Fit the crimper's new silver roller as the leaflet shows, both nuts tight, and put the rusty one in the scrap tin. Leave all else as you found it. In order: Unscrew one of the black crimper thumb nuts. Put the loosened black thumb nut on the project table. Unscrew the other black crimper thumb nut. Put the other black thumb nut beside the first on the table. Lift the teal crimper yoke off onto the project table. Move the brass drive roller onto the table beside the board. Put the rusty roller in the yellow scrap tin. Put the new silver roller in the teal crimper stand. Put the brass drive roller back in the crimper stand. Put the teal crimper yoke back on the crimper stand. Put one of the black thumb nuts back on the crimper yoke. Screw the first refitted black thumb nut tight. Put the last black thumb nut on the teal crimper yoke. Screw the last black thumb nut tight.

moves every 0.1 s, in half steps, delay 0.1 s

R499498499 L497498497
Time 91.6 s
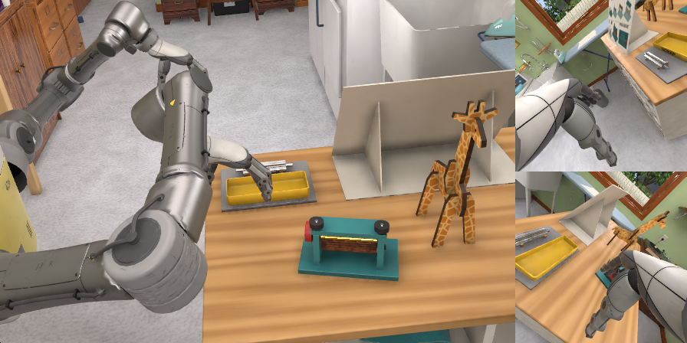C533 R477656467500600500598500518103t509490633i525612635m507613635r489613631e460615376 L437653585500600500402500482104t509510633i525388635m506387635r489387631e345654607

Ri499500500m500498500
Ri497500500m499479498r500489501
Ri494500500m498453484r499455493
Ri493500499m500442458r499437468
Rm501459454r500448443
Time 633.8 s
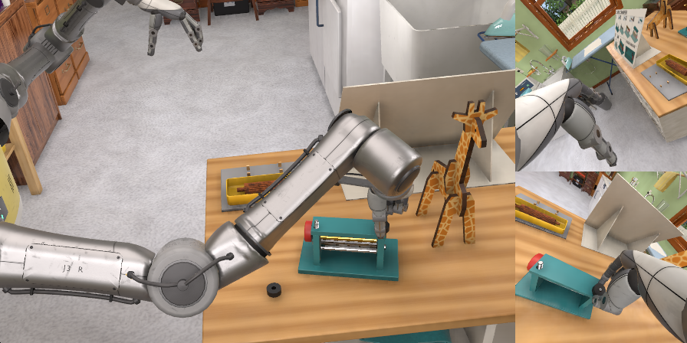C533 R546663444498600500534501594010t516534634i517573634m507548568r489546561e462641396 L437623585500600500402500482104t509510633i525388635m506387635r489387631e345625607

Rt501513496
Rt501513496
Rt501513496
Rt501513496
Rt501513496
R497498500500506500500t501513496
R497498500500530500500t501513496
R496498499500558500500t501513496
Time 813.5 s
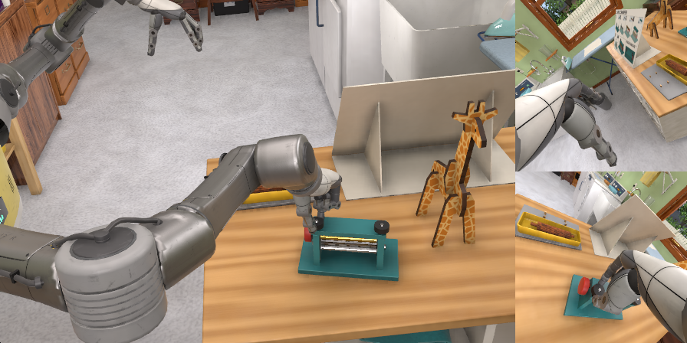C533 R516662450503600500552498585010t516535634i517573635m507549568r489547560e455600353 L437623585500600500402500482104t509510633i525388635m506387635r489387631e345625607

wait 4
Rt501510498i500491498
Rt500503499i500497499
Rt500500499i500501500
Rt500500499
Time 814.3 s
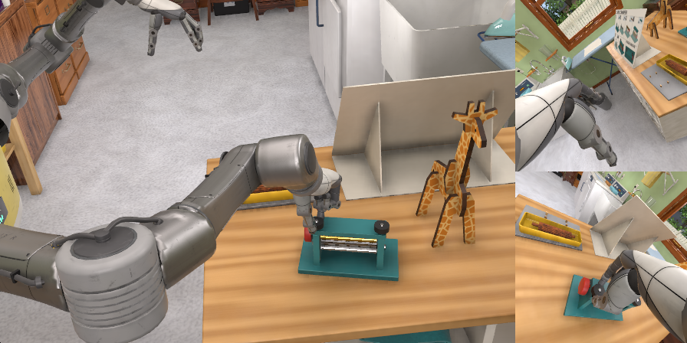C533 R516662450503600500550498587011t516533634i517574635m507549568r489547560e455600353 L437623585500600500402500482104t509510633i525388635m506387635r489387631e345625607

Rt500499500i500501500
Ri500501500
Rt499497500i500503500
Rt499491500i500507500m500499504r500498503
Rt498487500i500510500m500499506r500497507
Rt498486500i500511500m500500506r500497507
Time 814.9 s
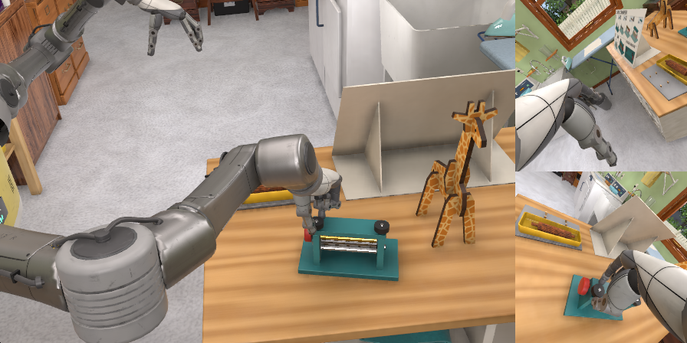C533 R516662450503600500550498586021t515527634i517580635m507548570r489545562e455600353 L437623585500600500402500482104t509510633i525388635m506387635r489387631e345625607

Rt498487500i499511500m500500507r500499506
Rt498488500i499511500m500500506r500500504
Rt498489500i499511500m500499505r500500503
Ri500506500
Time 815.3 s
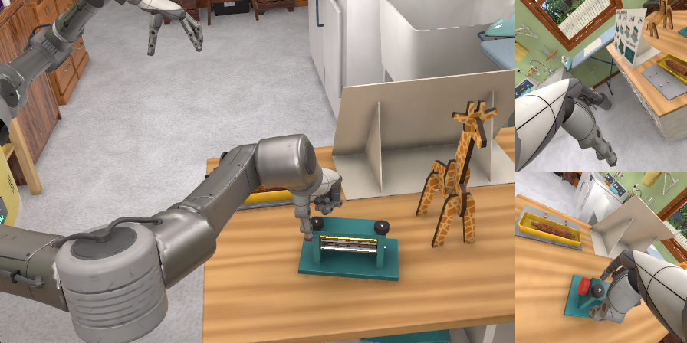C533 R516662450503600500550498586044t512510634i516594635m507548578r489543570e455600353 L437623585500600500402500482104t509510633i525388635m506387635r489387631e345625607

Ri500502500
Ri501499500
Ri500498500
Ri500499500
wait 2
R497490497t500498500i500502500
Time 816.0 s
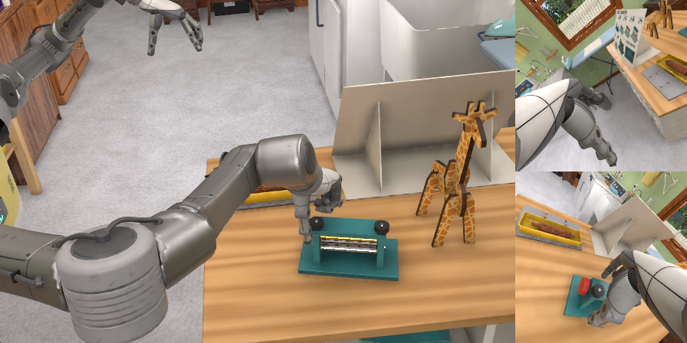C533 R516662450503600500550498586050t511505634i516597635m507547580r489543571e455600353 L437623585500600500402500482104t509510633i525388635m506387635r489387631e345625607

R497478497t499494500i500506500
R497466497t499491500i500509500
R499456496t498489500i500510500
R497446494t498491499i500509499
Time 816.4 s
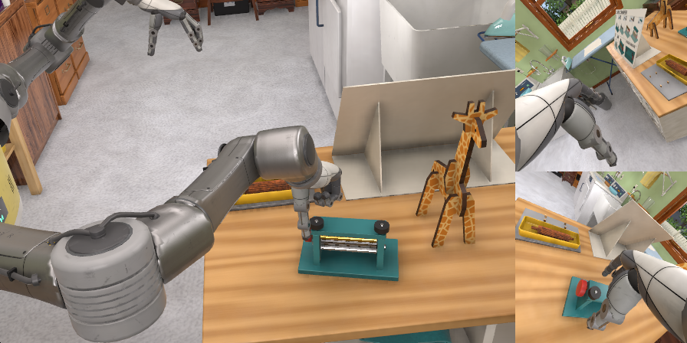C533 R516656449503600500550498586065t510495634i516607635m507547580r489543571e454597353 L437623585500600500402500482104t509510633i525388635m506387635r489387631e345625607

R494440494
R486442489500502500500
R477450480500504500500
R467458470501506501500e479470476
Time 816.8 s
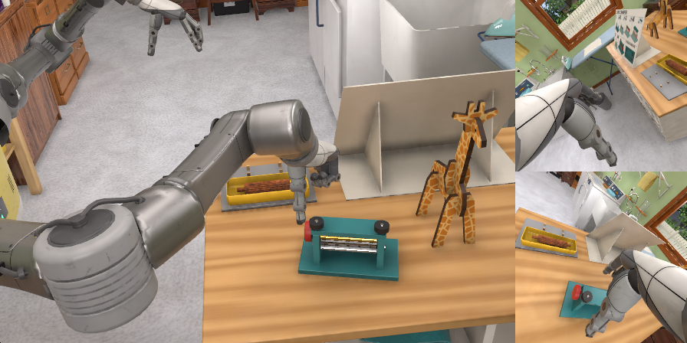C533 R513645447503600500552498586072t509490633i516611635m507547580r489543571e452592350 L437623585500600500402499482104t509510633i525388635m506387635r489387631e345625607

R460466466500506503500e475474469
R455470463500508503500e472478466
R452472463500508503500
R451472462500506503500
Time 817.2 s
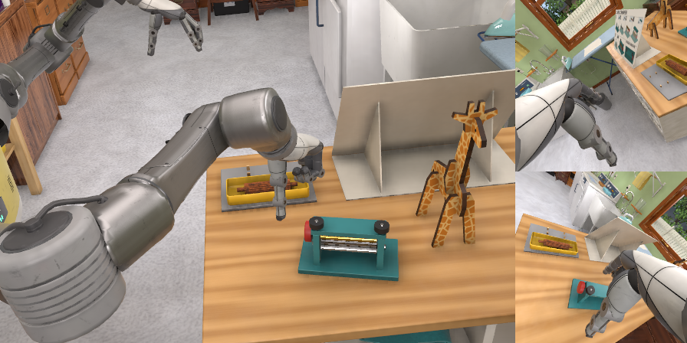C533 R504638440502600501556498583072t509490633i516611635m507547580r489543571e445586342 L437623585500600500402500482104t509510633i525388635m506387635r489387631e345625607

R453472462500506503500
R459474465500506503500
R465478470500506503500
R472484477
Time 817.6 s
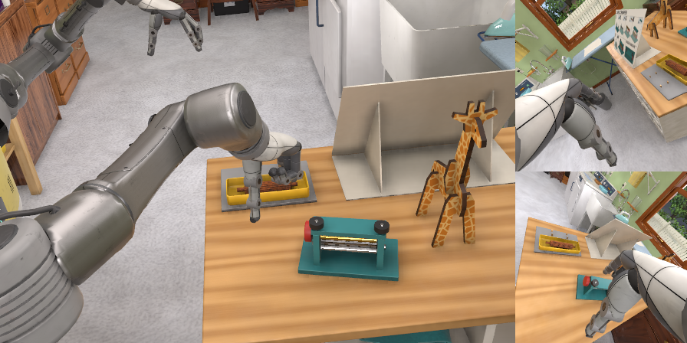C533 R496633433501600501560499580072t509490633i516611635m507547580r489543571e438584334 L437623585500600500402500482104t509510633i525388635m506387635r489387631e345625607

R480490483499502501500
R489494492
R496496496
hold
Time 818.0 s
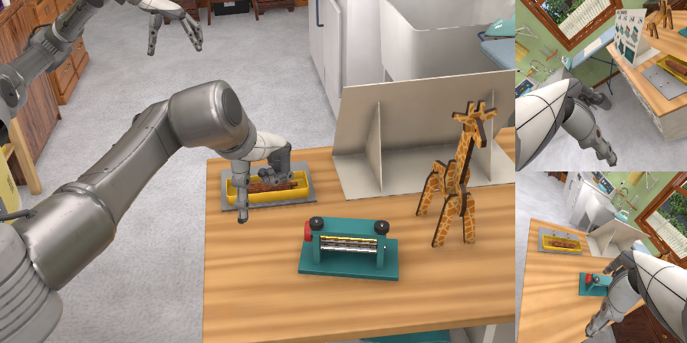C533 R493632431500600500561500579072t509490633i516611635m507547580r489543571e436583332 L437623585500600500402500482104t509510633i525388635m506387635r489387631e345625607

hold
hold
hold
hold
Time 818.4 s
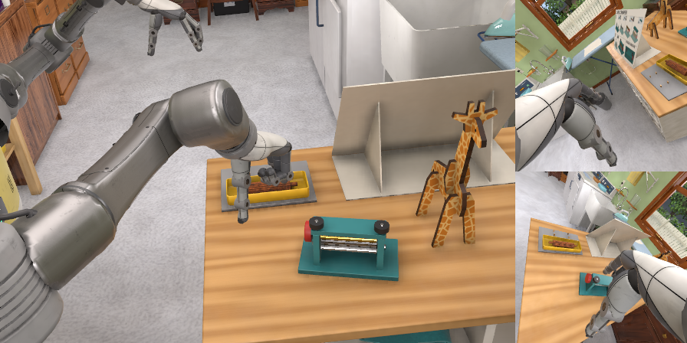C533 R493632431500600500561500579072t509490633i516611635m507547580r489543571e436583332 L437623585500600500402500482104t509510633i525388635m506387635r489387631e345625607

hold
hold
hold
hold
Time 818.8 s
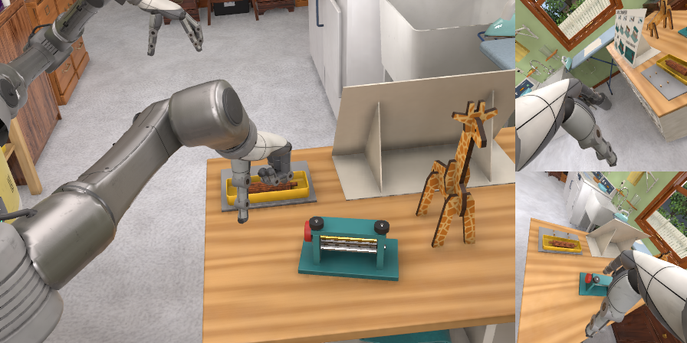C533 R493632431500600500561500579072t509490633i516611635m507547580r489543571e436583332 L437623585500600500402500482104t509510633i525388635m506387635r489387631e345625607

done
